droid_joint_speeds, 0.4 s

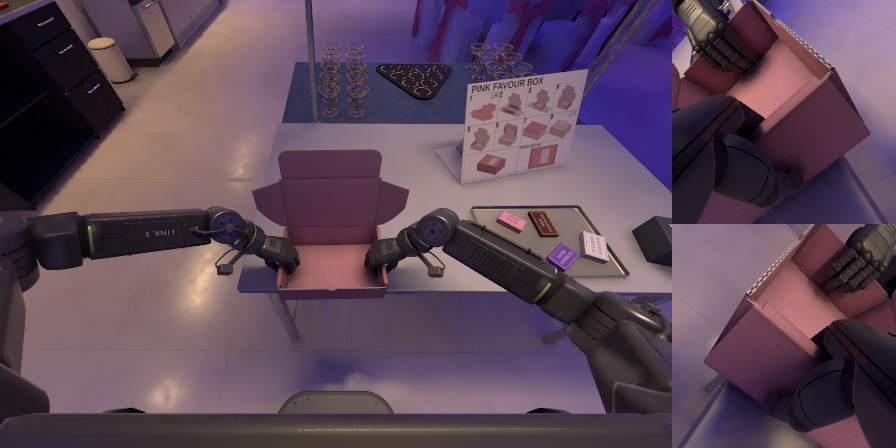R joints 36 43 -58 101 79 -60 -49, 428 -107 815, 0 0 -100, 3 100 0, 4, tips 13 31 104, 17 47 105, 3 48 105, -11 49 102, -23 49 92. L joints 74 49 -109 101 -74 34 127, 429 129 821, -1 0 -100, -3 100 0, 4, tips 13 -33 104, 18 -49 105, 4 -50 105, -10 -50 102, -23 -50 92. Torso joints 752. Base. Head 0 53. Camera 128 1 1414, 60 0 -80, 0 -100 0

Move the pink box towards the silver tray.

[-0.01, 0.01, 0.01, -0.02, 0.03, 0.00, -0.03, 1.00, 0.000, 0.000, 0.000, 0.000, 0.000, 0.000, 0.000, 0.000, 0.000, 0.000, 0.000, 0.000, 0.000, 0.000, 0.000, 0.01, -0.02, -0.01, -0.01, -0.02, 0.00, 0.03, 1.00, 0.000, 0.000, 0.000, 0.000, 0.000, 0.000, 0.000, 0.000, 0.000, 0.000, 0.000, 0.000, 0.000, 0.000, 0.000, 0.000, 0.035, -0.137, 0.000, 0.00, 0.00]
